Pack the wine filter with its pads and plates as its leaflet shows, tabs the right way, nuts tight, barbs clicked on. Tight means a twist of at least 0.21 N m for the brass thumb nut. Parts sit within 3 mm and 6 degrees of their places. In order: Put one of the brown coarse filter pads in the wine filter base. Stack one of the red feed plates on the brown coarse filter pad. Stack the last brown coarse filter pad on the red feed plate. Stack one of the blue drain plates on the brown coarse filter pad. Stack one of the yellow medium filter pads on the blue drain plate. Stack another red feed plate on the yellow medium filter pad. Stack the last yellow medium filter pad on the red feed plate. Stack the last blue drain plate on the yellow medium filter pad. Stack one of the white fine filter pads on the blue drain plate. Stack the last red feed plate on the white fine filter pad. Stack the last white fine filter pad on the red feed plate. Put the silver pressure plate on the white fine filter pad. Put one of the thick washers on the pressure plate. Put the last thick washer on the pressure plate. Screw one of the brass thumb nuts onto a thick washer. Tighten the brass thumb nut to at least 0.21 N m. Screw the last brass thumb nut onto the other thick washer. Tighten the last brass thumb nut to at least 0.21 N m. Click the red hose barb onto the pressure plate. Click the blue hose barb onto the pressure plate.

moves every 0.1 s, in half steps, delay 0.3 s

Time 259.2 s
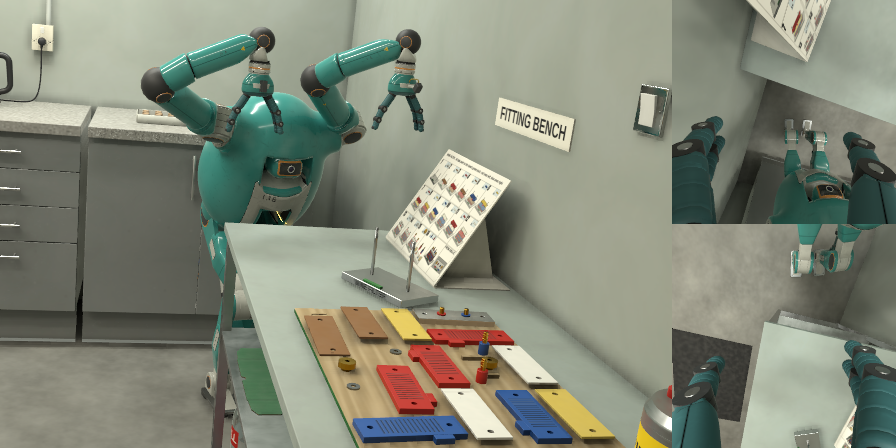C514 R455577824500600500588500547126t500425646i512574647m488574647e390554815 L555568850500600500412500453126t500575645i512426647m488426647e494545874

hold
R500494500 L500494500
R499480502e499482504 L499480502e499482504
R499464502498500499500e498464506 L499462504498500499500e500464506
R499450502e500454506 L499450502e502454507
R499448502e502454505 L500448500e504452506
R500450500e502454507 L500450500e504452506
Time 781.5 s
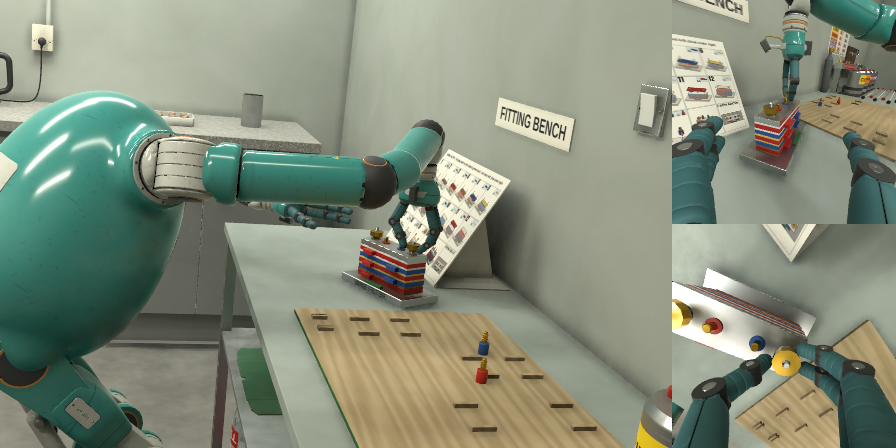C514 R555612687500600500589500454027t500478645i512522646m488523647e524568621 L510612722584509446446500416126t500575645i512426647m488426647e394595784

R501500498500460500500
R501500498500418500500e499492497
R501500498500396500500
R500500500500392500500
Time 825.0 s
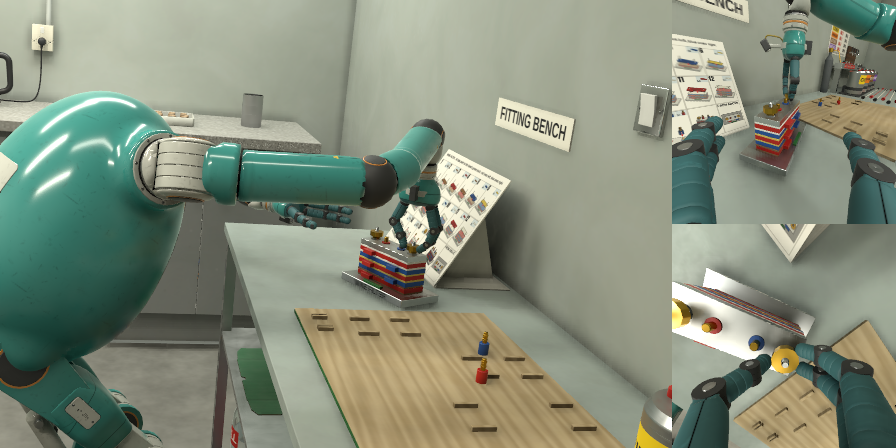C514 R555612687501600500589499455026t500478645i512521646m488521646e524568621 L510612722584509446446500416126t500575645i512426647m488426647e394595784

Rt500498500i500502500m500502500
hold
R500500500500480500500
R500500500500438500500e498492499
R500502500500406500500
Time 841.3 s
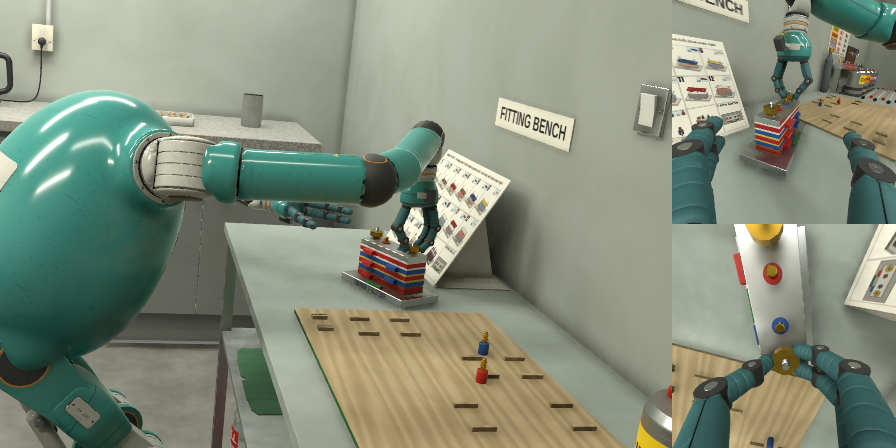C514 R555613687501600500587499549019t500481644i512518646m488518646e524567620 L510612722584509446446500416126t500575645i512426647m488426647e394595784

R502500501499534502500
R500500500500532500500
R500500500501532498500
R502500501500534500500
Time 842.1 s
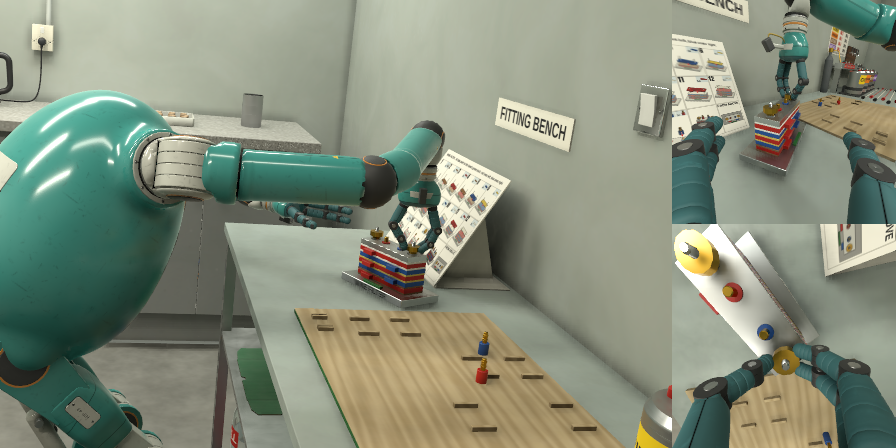C514 R555613687500600500600500502019t500481644i512517646m488518646e524568621 L510612722584509446446500416126t500575645i512426647m488426647e394595784

R500500500500534500500
R500500500500534500500
R500500500500534500500
R500498500500532500500
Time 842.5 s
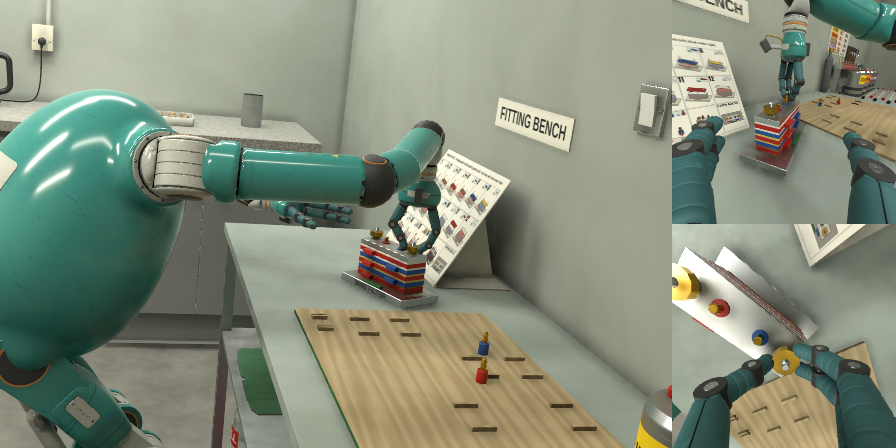C514 R555613687500600500597500477019t500481644i512517646m488518646e524568621 L510612722584509446446500416126t500575645i512426647m488426647e394594784

R500498500500520500500
hold
hold
Rt500517493i500487495m500487495
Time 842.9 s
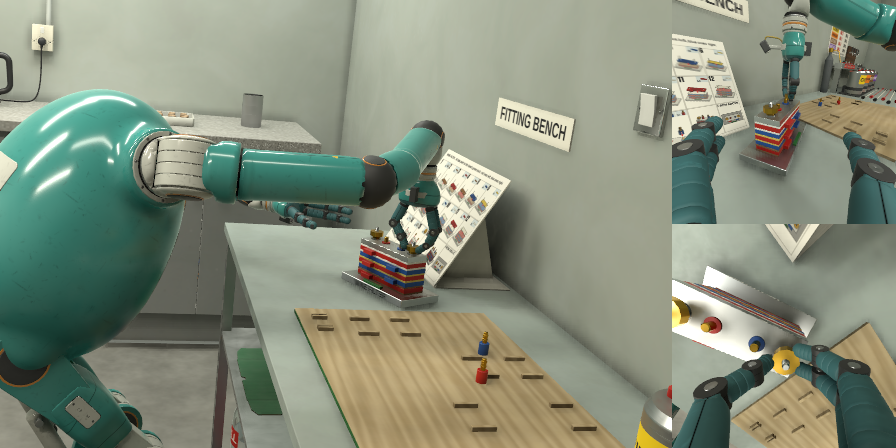C514 R555613687500600500589499455019t500481644i512517646m488518646e524568621 L510612722584509446446500416126t500575645i512426647m488426647e394594784

Rt500506498i500496499m500495499
Rt500499500i500501500m500501500
Rt500498500i500502500m500502500
Rt500497500i500503500m500503500
Rt500496500i500504500m500504500
hold
Ri500503500
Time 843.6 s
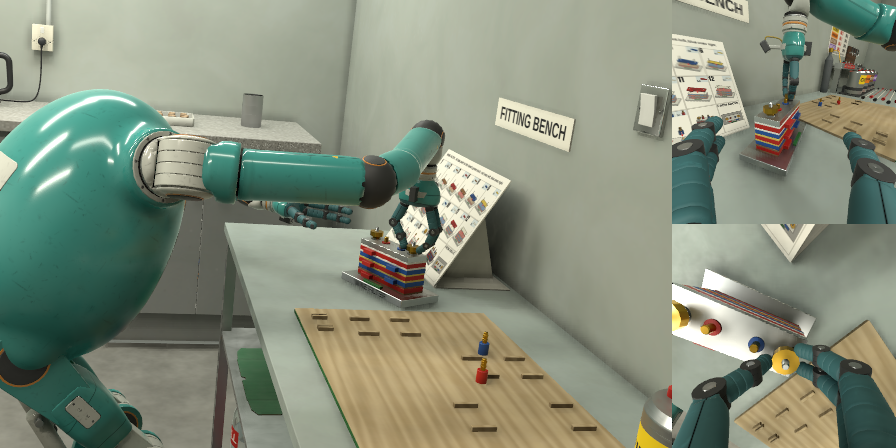C514 R555612687500600500589499454023t500479645i512519646m488520646e524568621 L510612722584509446446500416126t500575645i512426647m488426647e394594784

Rt500498500i500503500m500502500
hold
R500502500500494500500
R500502500500464500500
R500500500500430500500t500499500e501492498
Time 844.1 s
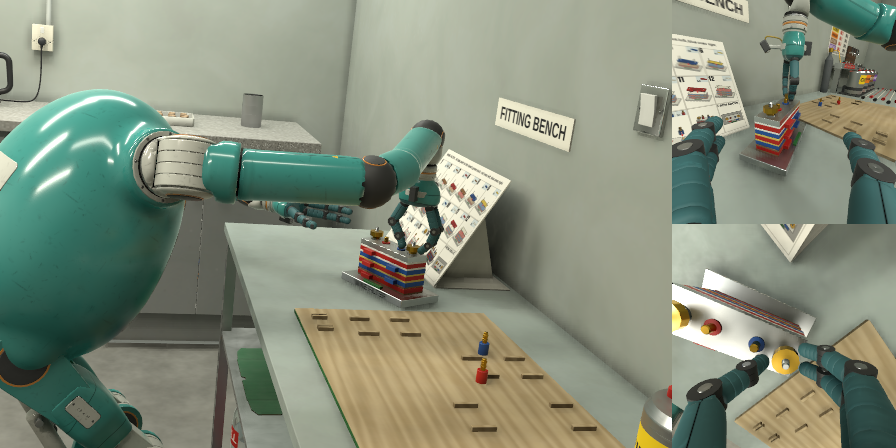C514 R555612687500600500589500454032t500475645i512524646m488524646e524568621 L510612722584509446446500416126t500575645i512426647m488426647e394594784

R500500500500416500500
R501500498500412500500
R501500498500412500500
R501500498500412500500
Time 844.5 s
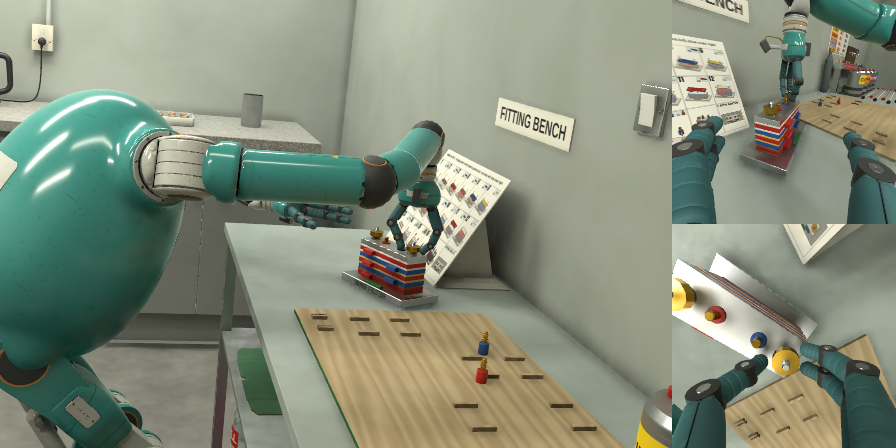C514 R555613687500600500598500479034t500474645i512525646m488525646e524568621 L510612722584509446446500416126t500575645i512426647m488426647e394594784

R500500500500412500500
R500500500500418500500
R500500500500450500500
R501502498500482500500
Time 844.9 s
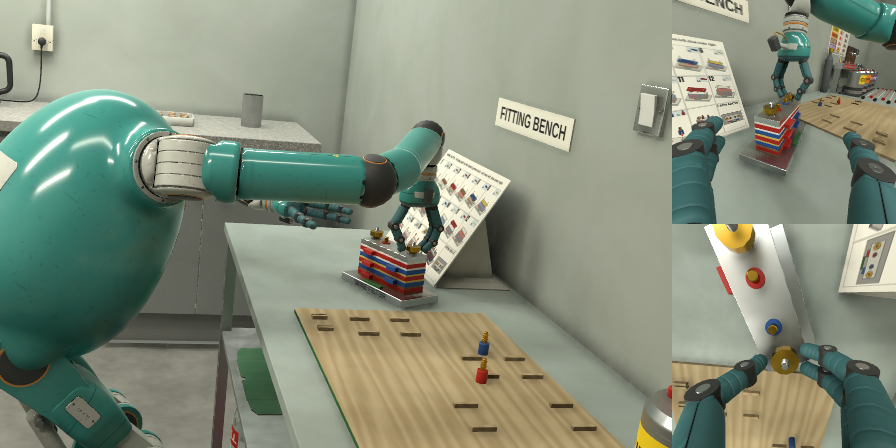C514 R556613687501600500591500542035t500473645i512525646m488525646e524568620 L510612722584509446446500416126t500575645i512426647m488426647e394594784

hold
R500500500t500503500i500497500m500497500
Rt500504500i500496500m500496500
Ri500496500m500496500
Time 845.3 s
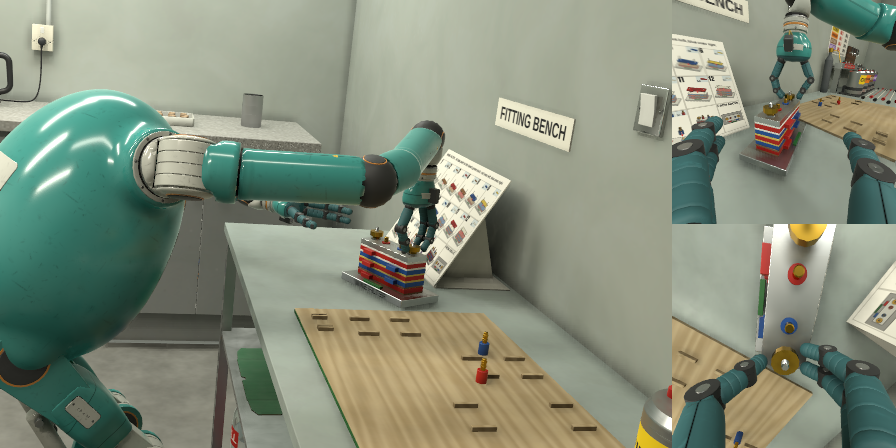C514 R556613687500600500567499574035t500473645i512525646m488525646e524568620 L510612722584509446446500416126t500575645i512426647m488426647e394594784

Rt500504500i500496500m500496500
Rt500504500i500496500m500496500
Ri500496500m500496500
Rt500499500i500501500m500501500
Rt500508497i500494498m500494498
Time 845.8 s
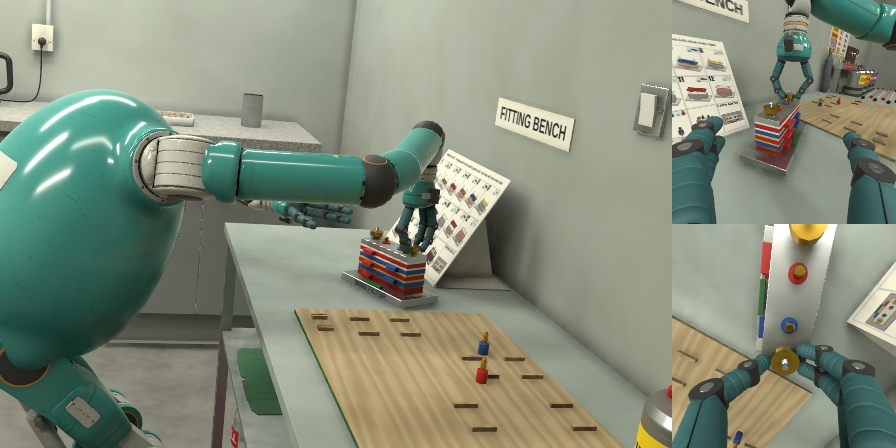C514 R556613687500600500567499574025t500478645i512521646m488521646e524568620 L510612722584509446446500416126t500575645i512426647m488426647e394594784

Rt500517493i500487495m500487495
Rt500524490i500482493m500482493
hold
Ri500483494m500483494
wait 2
R500500500500508500500e500492500
R500500500500516500500
R500500500499520502500t500519492i500485495m500484495
R500500500499522502500t500516494i500488496m500487496
